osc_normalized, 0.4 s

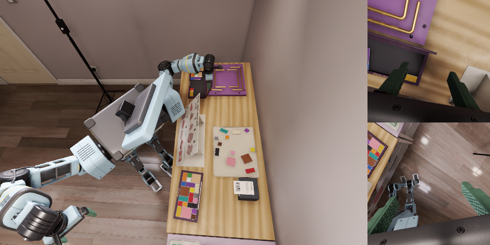R 358 -398 530, 0 0 -100, 0 -100 0, 110. L 32 643 181, 0 0 -100, 74 -67 0, 68. Base. Camera 690 -109 1310, -41 30 -86, 69 72 -7

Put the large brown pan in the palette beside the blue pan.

[0.000, 0.000, 0.000, 0.000, 0.000, 0.000, -1.00, 0.579, -0.174, 0.080, 0.005, 0.003, 0.098, -0.24, 0.000, 0.000, 0.000]
